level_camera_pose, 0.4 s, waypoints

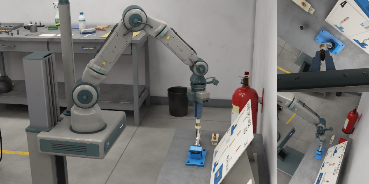R 247 725 1844, -1 100 0, 47 0 -88, 11. Base. Camera 918, -1 31 95, 100 3 0
R562681711499600500547500412011 B500500500

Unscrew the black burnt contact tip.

R562681711501600500598500480000
